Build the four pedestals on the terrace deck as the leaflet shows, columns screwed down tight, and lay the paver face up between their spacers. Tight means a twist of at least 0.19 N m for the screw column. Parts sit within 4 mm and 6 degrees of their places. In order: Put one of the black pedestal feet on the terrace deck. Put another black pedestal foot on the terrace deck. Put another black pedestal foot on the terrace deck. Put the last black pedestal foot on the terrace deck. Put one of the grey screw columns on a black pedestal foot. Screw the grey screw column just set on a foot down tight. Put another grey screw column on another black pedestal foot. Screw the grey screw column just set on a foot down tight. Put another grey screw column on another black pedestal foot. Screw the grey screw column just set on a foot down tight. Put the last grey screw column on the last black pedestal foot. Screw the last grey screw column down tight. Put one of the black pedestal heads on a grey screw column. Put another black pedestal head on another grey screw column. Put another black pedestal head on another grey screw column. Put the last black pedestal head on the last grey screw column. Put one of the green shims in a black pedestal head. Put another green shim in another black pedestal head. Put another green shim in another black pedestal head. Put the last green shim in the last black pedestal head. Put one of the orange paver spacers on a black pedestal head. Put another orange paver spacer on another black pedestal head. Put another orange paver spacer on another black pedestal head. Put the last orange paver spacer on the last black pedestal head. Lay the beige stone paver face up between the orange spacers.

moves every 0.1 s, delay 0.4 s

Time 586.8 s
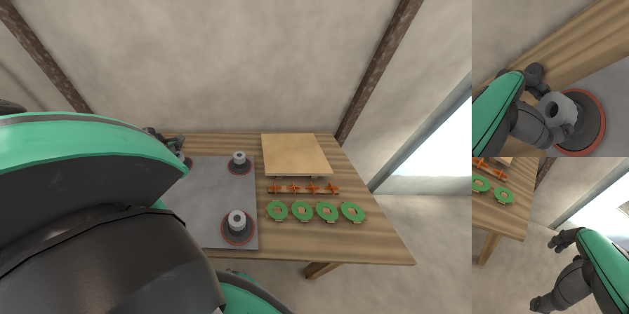C544 R624590239500600501536499593084t515497624i524596625m506596625r490540566l478539559e586513143 L421628393500600500509500400048t529484624i521419625m504424624r490458556l478458551e395526309 E545542

Lt498506500i500495500m501495500r500501501l500501501
Lt493511500i501489500m502488500r500503503
L501500500t490514500i502485500m502480500r500502506l500502505
Lt491511500i502490500m502487500l500501504
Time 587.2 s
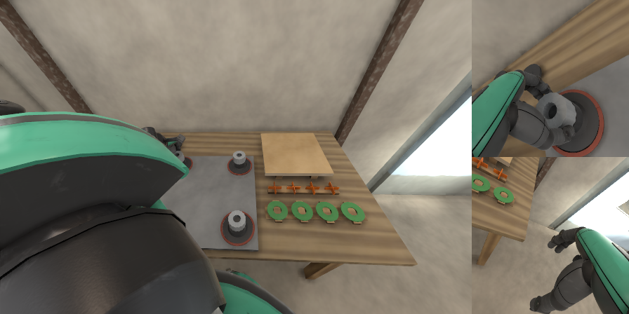C544 R624590239500600501536499593084t515497624i524596625m506596625r490540566l478539559e586513142 L422628392500600500507500400052t529487624i521417625m503421624r490458556l478458551e395526308 E545542

Lt493506500i502497500m501495500l501502504
Li501502500r500500502l501502503
Lt498502500i501500500m500499501r500500502l501501503
L500498500t499507500i500493500m500493501r500500502
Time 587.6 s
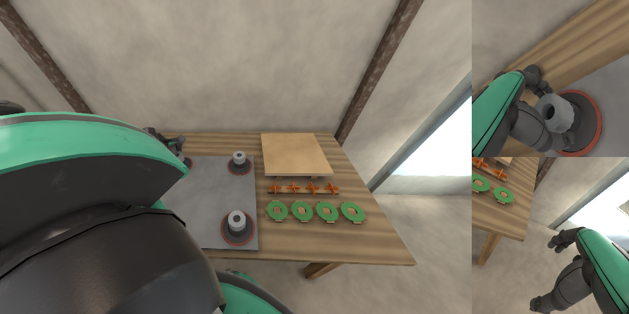C544 R624590239500600501536499593084t515497624i524596625m506596625r490540566l478539559e586513142 L422628392500600500506500400075t523497624i522406625m505409625r490460559l478460553e395526308 E545542

L500494500t499509499i500491499m500491500r500500502
L500489500r500500502l500499501
L500484500500501500500
L500478499
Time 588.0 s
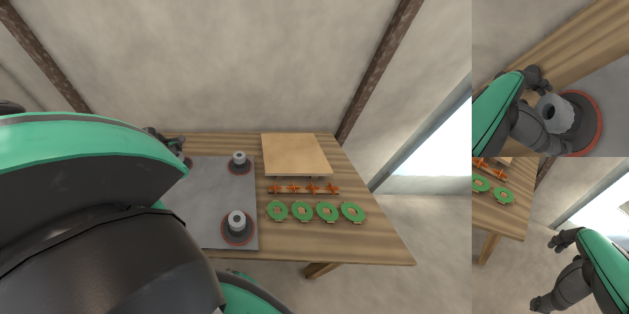C544 R624590239500600501536499593084t515497624i524596625m506596625r490540566l478539559e586513142 L422628392500600500506500400085t516504624i524403625m506403625r490460563l479462558e395526308 E545542

L501472500
L503468503
L505467506499497500500e498493493
L508467509499493500500
